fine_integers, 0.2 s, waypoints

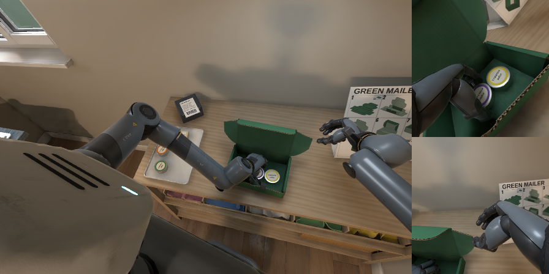R 613 -204 1009, 4 61 -79, 99 -11 -3, 29, tips 16 24 124, 26 69 125, 6 70 125, -13 40 66. L 492 -26 803, -1 -4 -100, -99 14 0, 70, tips 17 -2 124, 27 -89 125, 6 -89 125, -13 -41 60. Base. Camera 112 -113 1649, 45 36 -82, 44 -89 -15
61268,-20432,100894,-19502,-17316,-6315,2907,1647,2395,12392,2556,6943,12469,560,6962,12455,-1310,4012,6650,49241,-2556,80312,20348,-23519,434,6981,1663,-250,12379,2741,-8896,12485,560,-8865,12494,-1333,-4110,5995,0,0,0

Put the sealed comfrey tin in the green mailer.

61264,-20411,100902,-19502,-17317,-6314,2931,1654,2375,12394,2533,6963,12472,560,6979,12461,-1318,4016,6634,49238,-2553,80314,20347,-23519,437,7004,1665,-355,12378,2779,-9042,12476,560,-9002,12490,-1333,-4010,6595,-3,4,1
